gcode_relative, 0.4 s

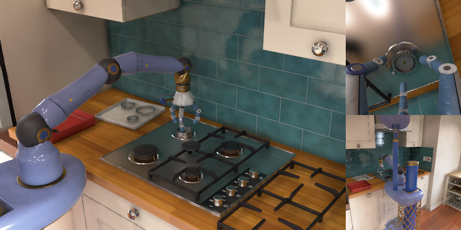R 692 -87 51, 0 -1 -100, 87 50 0, 79, tips 0 -48 146, 41 24 147, -41 24 147. Base. Camera -596 -1206 882, 67 61 -42, 66 -75 -3

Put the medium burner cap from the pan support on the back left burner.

G91 G1 X-50.4 Y-55.4 Z23.5 A0.0 B0.0 C0.0 S84.4
M100 (thumb) 0.0 -2.6 0.0
M100 (index) 3.3 0.3 -0.1
M100 (middle) -1.6 0.9 0.0
